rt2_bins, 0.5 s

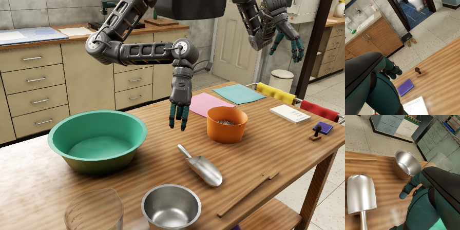R 412 -406 159, -4 -1 -100, 70 -71 -2, 32, tips 15 9 124, 21 80 125, 6 33 84, -13 81 121. L 397 166 287, 0 0 -100, -100 0 0, 96, tips 15 12 123, 21 -106 124, 4 -106 125, -13 -107 122. Camera 997 -955 602, -67 58 -47, 63 77 5

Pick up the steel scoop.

0 129 133 116 126 129 100 168 128 128 128 128 128 128 128 128 128 128 128 128 128 128 128 128 128 128 0 128 128 128 128 128 128 128 128 128 128 128 128
